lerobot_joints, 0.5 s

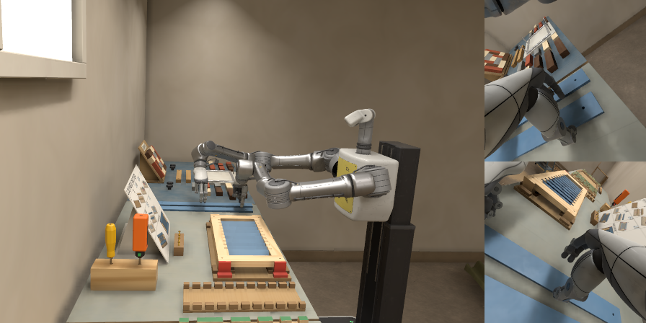R joints 67 45 -38 63 101 -90 -62, 745 -267 906, 0 0 -100, 0 100 0, 62, tips 12 12 134, 26 90 136, 7 90 135, -11 43 71. L joints 80 9 -67 87 76 -60 3, 550 -266 881, 0 0 -100, -4 100 0, 39, tips 13 -12 131, 16 -87 128, 7 -47 80, -11 -44 71. Torso joints 625. Base. Camera 845 1733 1475, -14 -97 -18, -99 13 6
{"right_j1.pos": 66.8, "right_j2.pos": 45.2, "right_j3.pos": -38.0, "right_j4.pos": 63.0, "right_j5.pos": 101.1, "right_j6.pos": -90.2, "right_j7.pos": -61.8, "right_grip.pos": 60, "right_thumb_x.pos": 12.2, "right_thumb_y.pos": 11.6, "right_thumb_z.pos": 134.3, "right_index_x.pos": 25.8, "right_index_y.pos": 90.2, "right_index_z.pos": 135.8, "right_middle_x.pos": 7.0, "right_middle_y.pos": 90.3, "right_middle_z.pos": 135.3, "right_ring_x.pos": -11.1, "right_ring_y.pos": 43.3, "right_ring_z.pos": 71.2, "left_j1.pos": 79.9, "left_j2.pos": 9.5, "left_j3.pos": -66.9, "left_j4.pos": 87.5, "left_j5.pos": 75.5, "left_j6.pos": -59.5, "left_j7.pos": 3.4, "left_grip.pos": 37, "left_thumb_x.pos": 12.6, "left_thumb_y.pos": -12.0, "left_thumb_z.pos": 130.7, "left_index_x.pos": 16.2, "left_index_y.pos": -86.9, "left_index_z.pos": 128.4, "left_middle_x.pos": 7.1, "left_middle_y.pos": -47.1, "left_middle_z.pos": 80.2, "left_ring_x.pos": -10.9, "left_ring_y.pos": -44.0, "left_ring_z.pos": 71.3, "t1.pos": 625.5, "forward.pos": 0.0, "left.pos": 0.0, "turn_left.pos": 0.0}

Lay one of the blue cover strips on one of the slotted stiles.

{"right_j1.pos": 66.1, "right_j2.pos": 45.2, "right_j3.pos": -38.0, "right_j4.pos": 63.5, "right_j5.pos": 100.9, "right_j6.pos": -89.7, "right_j7.pos": -61.9, "right_grip.pos": 61, "right_thumb_x.pos": 11.6, "right_thumb_y.pos": 11.3, "right_thumb_z.pos": 134.2, "right_index_x.pos": 25.8, "right_index_y.pos": 90.4, "right_index_z.pos": 135.8, "right_middle_x.pos": 7.0, "right_middle_y.pos": 90.5, "right_middle_z.pos": 135.4, "right_ring_x.pos": -11.1, "right_ring_y.pos": 43.3, "right_ring_z.pos": 71.3, "left_j1.pos": 79.8, "left_j2.pos": 9.7, "left_j3.pos": -68.0, "left_j4.pos": 87.6, "left_j5.pos": 75.4, "left_j6.pos": -58.5, "left_j7.pos": 3.6, "left_grip.pos": 36, "left_thumb_x.pos": 12.9, "left_thumb_y.pos": -13.1, "left_thumb_z.pos": 127.9, "left_index_x.pos": 16.1, "left_index_y.pos": -87.8, "left_index_z.pos": 128.8, "left_middle_x.pos": 6.8, "left_middle_y.pos": -47.1, "left_middle_z.pos": 81.1, "left_ring_x.pos": -10.9, "left_ring_y.pos": -43.0, "left_ring_z.pos": 71.0, "t1.pos": 626.5, "forward.pos": 0.0, "left.pos": 0.0, "turn_left.pos": 0.0}
